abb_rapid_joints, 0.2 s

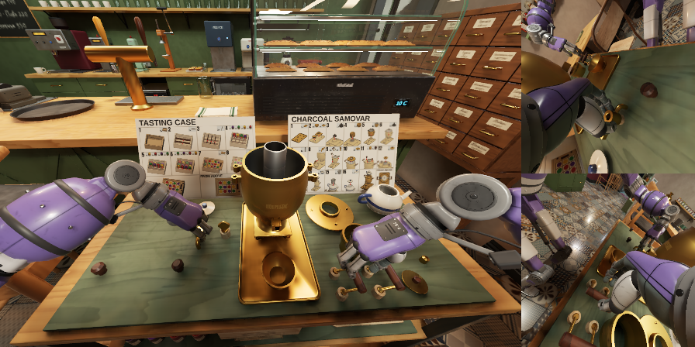R joints 90 92 -71 128 115 -56 -61, 337 -252 93, 0 0 -100, 9 100 0, 35, tips 15 22 124, 24 72 125, 6 72 125, -10 40 66. L joints 88 45 -58 92 101 -76 -88, 510 123 56, 25 -14 -96, 49 87 0, 19, tips 15 -31 124, 24 -65 125, 6 -65 125, -10 -40 63. Torso joints 345. Base. Head -8 37. Camera 196 -12 478, 79 -11 -60, -14 -99 0
T_ROB_R: MoveAbsJ [90.0,91.8,-71.1,128.2,114.7,-56.5,-60.6], vmax, fine, tool0;
T_ROB_R: g_MoveTo 35.2;
T_ROB_R: Set_thumb [14.9,21.9,124.4];
T_ROB_R: Set_index [24.0,72.0,125.1];
T_ROB_R: Set_middle [6.2,72.2,124.9];
T_ROB_R: Set_ring [-10.0,40.2,66.0];
T_ROB_L: MoveAbsJ [87.6,45.1,-58.0,92.5,101.3,-76.0,-88.3], vmax, fine, tool0;
T_ROB_L: g_MoveTo 19.3;
T_ROB_L: Set_thumb [15.4,-30.9,123.6];
T_ROB_L: Set_index [23.6,-65.3,125.3];
T_ROB_L: Set_middle [6.5,-65.0,125.0];
T_ROB_L: Set_ring [-9.9,-40.0,63.4];
Set_torso [344.7];
Set_base [0.0,0.0,0.0];
Set_head [-8.0,37.1];

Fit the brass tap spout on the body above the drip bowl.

T_ROB_R: g_MoveTo 35.4;
T_ROB_R: Set_thumb [15.0,21.4,124.4];
T_ROB_R: Set_index [23.2,71.5,125.1];
T_ROB_R: Set_middle [6.1,72.3,124.9];
T_ROB_R: Set_ring [-10.0,40.2,66.1];
T_ROB_L: g_MoveTo 4.2;
T_ROB_L: Set_thumb [16.4,-44.7,119.5];
T_ROB_L: Set_index [22.6,-55.3,122.3];
T_ROB_L: Set_middle [5.4,-56.1,122.1];
T_ROB_L: Set_ring [-9.9,-40.1,60.4];
